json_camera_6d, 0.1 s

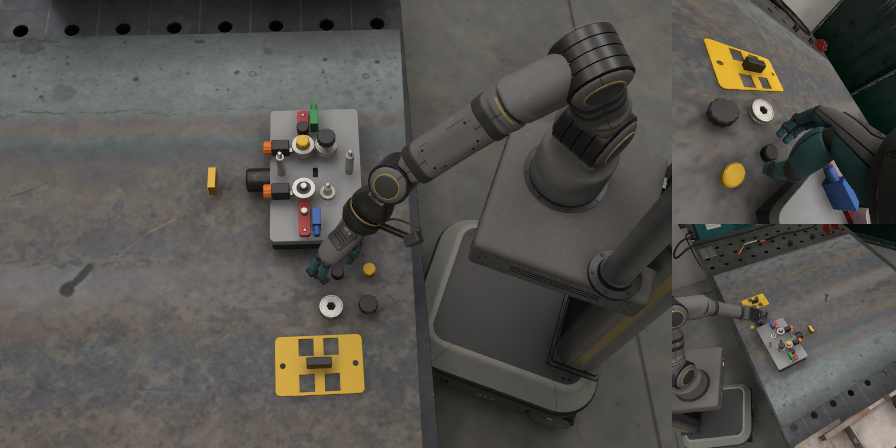R 1 72 1273, -1 42 91, -85 48 -23, 38, tips 12 14 104, 20 64 105, 6 64 105. Base. Camera 1215, 1 -42 -91
{"arm": {"position": [0.001, 0.072, 1.273], "rotation": [0.528, 0.772, -0.353, -0.849, 0.476, -0.229], "gripper": 0.038, "thumb": [0.012, 0.014, 0.104], "index": [0.020, 0.064, 0.105], "middle": [0.006, 0.064, 0.105]}, "base": [0.000, 0.000, 0.000]}

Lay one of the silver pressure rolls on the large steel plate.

{"arm": {"position": [-0.005, 0.045, 1.248], "rotation": [0.565, 0.750, -0.343, -0.825, 0.510, -0.245], "gripper": 0.047, "thumb": [0.012, 0.009, 0.104], "index": [0.020, 0.069, 0.105], "middle": [0.006, 0.069, 0.105]}, "base": [0.000, 0.000, 0.000]}
